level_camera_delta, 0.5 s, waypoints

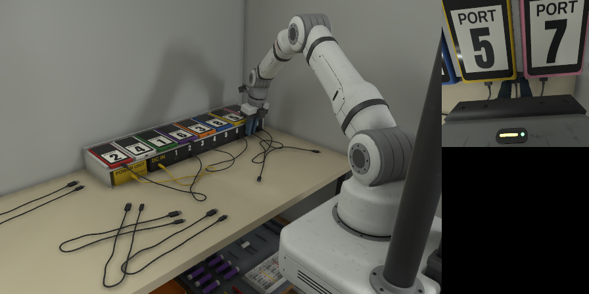R 118 571 1357, -12 98 13, 74 0 67, 15. Base. Camera 600, 0 43 90, 100 0 0

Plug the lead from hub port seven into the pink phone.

R500500500500500501513
